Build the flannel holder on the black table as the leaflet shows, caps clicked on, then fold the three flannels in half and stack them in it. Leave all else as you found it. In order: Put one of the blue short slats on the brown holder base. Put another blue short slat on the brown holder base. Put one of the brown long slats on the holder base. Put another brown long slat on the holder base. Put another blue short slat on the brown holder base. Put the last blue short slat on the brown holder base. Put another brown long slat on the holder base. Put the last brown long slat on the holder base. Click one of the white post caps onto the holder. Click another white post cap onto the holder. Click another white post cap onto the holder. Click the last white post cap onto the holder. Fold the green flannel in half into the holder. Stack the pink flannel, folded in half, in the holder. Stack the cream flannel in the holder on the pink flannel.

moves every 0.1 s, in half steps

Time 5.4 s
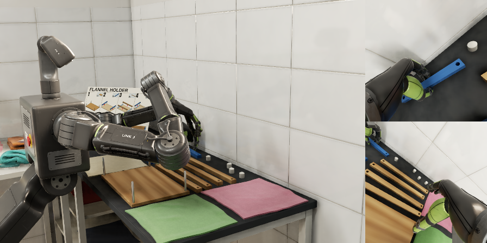C512 R498585601500600500587500549096t515488623i521606624m504606625r487607622l472604602e493577525 L507630708500600500409500459020t515473624i524438626m506437625r490460566l479461560e410597708

Lt501489497i499505498m500503498r500500499l500500498
Lt502478494i499508497m499507497r500500497
Lt503474491i498511496m500511495l501500497
Lt502477492i498512496r500500497
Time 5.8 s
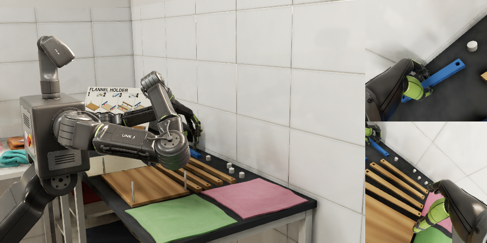C512 R498585601500600500587500549096t515488623i521606624m504606625r487607622l472604602e493577525 L507630708499600500409500459017t515470624i524438625m506438625r490460564l479461558e410597708

R502498492500502500500 L498494499t502476491i498513495m500512495r500500497l501499497
R518498462500508500500e478478447 L500472500m499512495r500500497
R534498432500514500500e458460411 L495448497500502500500r500500497l500500498
R541496417501518498500e450474409 L478432482500508500500i498513496r500500497l500500498
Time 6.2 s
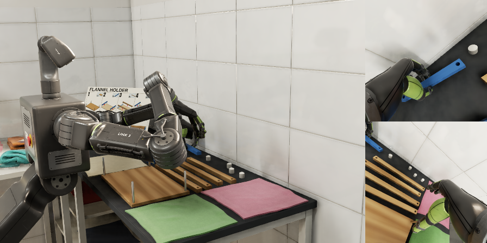C512 R503586593499600500590501543096t515488623i521606624m504606625r487607622l472604602e489573515 L507625708499600500408499460016t515470624i524438625m507438625r490460560l479460555e411595709

R542498415501520498500e449490425 L463430468500514500500
R541498420500520500500e450490432 L453430465500516500500r500499498l500499498
R543498421500518500500e449490441 L454436468500518500500
R542498418500518500500e449492448 L459454475500522500500
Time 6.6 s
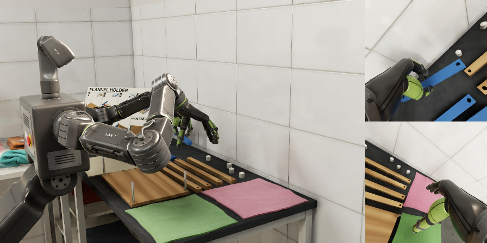C512 R513586575500600500595500530096t515488623i521606624m504606625r487607622l472604602e478570500 L499610700500600501404500470016t515470624i524438626m506438625r490459558l479459552e407591713

R541500420498518499500e452490455 L464474478499528502500t503477492r499499499l500499499
R541498420498518499500e454488460 L467484480497530501500
R536496428500518500500 L466486482498530499500
R520496459 L466486482500530500500r500499499
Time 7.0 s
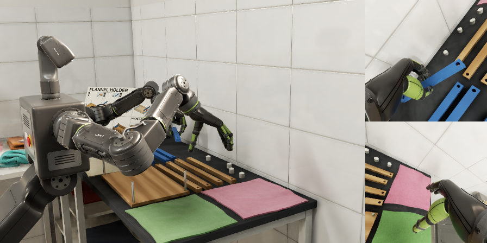C512 R522586558499600500599501517096t515488623i521606624m504606625r487607622l472604602e468568491 L492606696500600500400500492016t515470624i524438626m506438625r490458557l478458552e402590716

R506496487 L466484482500532500500
L466484482499532502500
L466486482499530502500
L467484480500530500500
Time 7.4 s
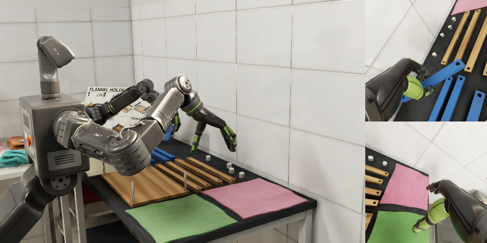C512 R523586557499600500599501516096t515488623i521606624m504606625r487607622l472604602e467568490 L485603691500600501401500515016t515470624i524439626m506438625r490458556l478458551e398590718

L470486484500526500500
L482490491498516499500
R497498501
L497498501
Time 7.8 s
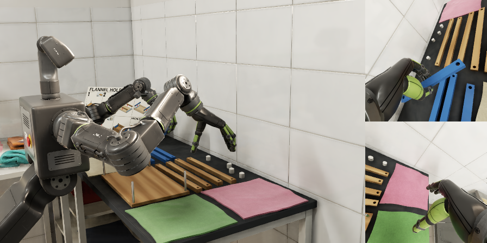C512 R523586557499600500599501516096t515488623i521606624m504606625r487607622l472604602e467568490 L481602689501600500404501528016t515470624i524439626m506438625r490458556l478458551e396590719

L497498501499500502500
hold
hold
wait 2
R496496502
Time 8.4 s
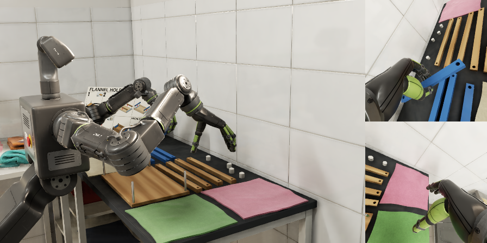C512 R523586557499600500599501516096t515488623i521606624m504606625r487607622l472604602e467568490 L481602689500600500404500528016t515470624i524439626m506438625r490458556l478458551e396590719

R495494501
hold
hold
hold
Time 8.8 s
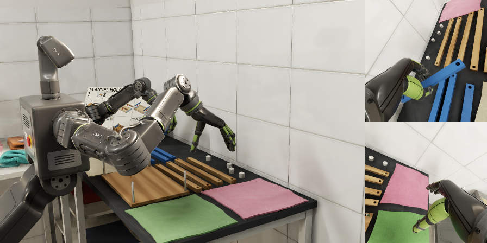C512 R523585557499600500599501516096t515488623i521606624m504606625r487607622l472604602e467568490 L481602689500600500404500528016t515470624i524439626m506438625r490458556l478458551e397590719

B499499500
B493494500
B481486500
B470477500
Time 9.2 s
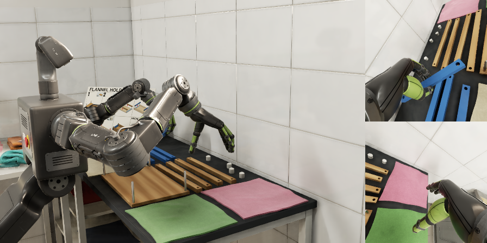C512 R521585552499600499599501516096t515488623i521606624m504606625r487607622l472604602e465568486 L479602684500600499404500527016t515470624i524439626m506438625r490458556l478458551e395590715

B461469500
L496494491503500499500 B456465501
Le499494502 B456465501
B460468500
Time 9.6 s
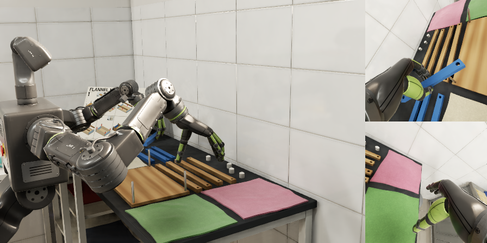C512 R511585528500600500599500516096t515488623i521606624m504606625r487607622l472604602e456568465 L469601660500600501404500527016t515470624i524439626m506438625r490458556l478458551e385589694

B467474500
B477482500
R501498510498500499500 B489492500
hold
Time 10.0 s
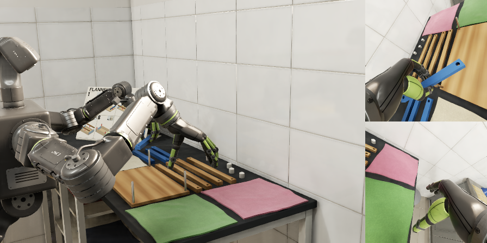C512 R507585519500600500599500516096t515488623i521606624m504606625r487607622l472604602e452568453 L465601651500600501404500527016t515470624i524439626m506438625r490458556l478458551e380589682

R504500509
hold
hold
hold
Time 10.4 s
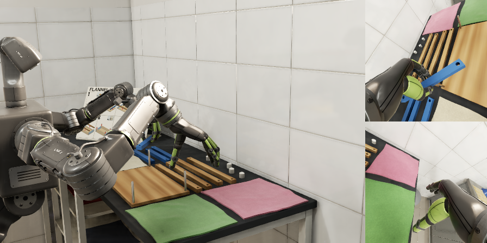C512 R507585520500600500599500516096t515488623i521606624m504606625r487607622l472604602e451568453 L465602652500600500404500527016t515470624i524439626m506438625r490458556l478458551e380589682

hold
hold
hold
L485500493500512500500
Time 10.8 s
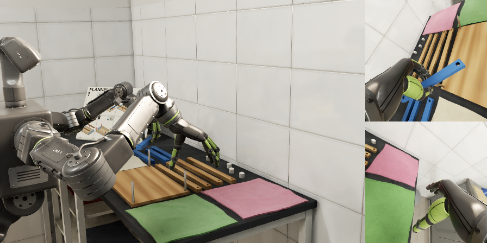C512 R507585520500600500599500516096t515488623i521606624m504606625r487607622l472604602e451568453 L465602652500600500404500528016t515470624i524439626m506438625r490458556l478458551e380589682

L473500486498526499500t504476491i498513495r500499500l500500499
R496496500 L468500483498530499500
L468502483498530499500
L470502484498532499500
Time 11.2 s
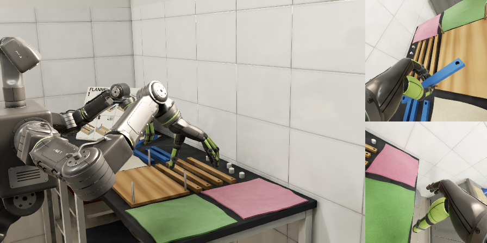C512 R507585520500600500599500516096t515488623i521606624m504606625r487607622l472604602e451568453 L459603648501600500413501549016t516470624i524439625m506439624r490457556l478458551e377590683

L471502487498532499500
L469502486498530499500
L470502484498530499500
L470500484500530500500
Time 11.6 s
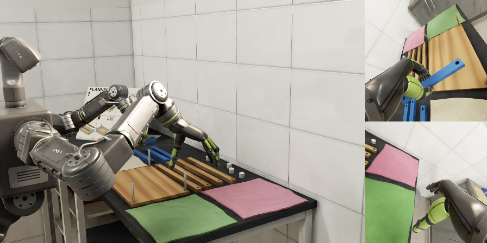C512 R507585520500600500599500516096t515488623i521606624m504606625r487607622l472604602e451568453 L453603644501600499427502568016t516470624i524439625m506439624r490457556l478458551e375592683

L470500484500530500500
L470502484497530501500
L470502484497530501500
L469502486498530499500
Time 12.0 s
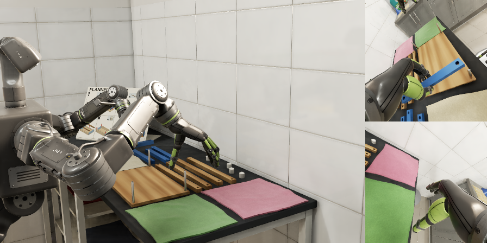C512 R507585520500600500599500516096t515488623i521606624m504606625r487607622l472604602e451568453 L447604640501600498444503583016t516470624i524439625m506439624r490457556l478458551e374593683

L471502487498528499500
L480510490500518500500
L490516497
L497512501
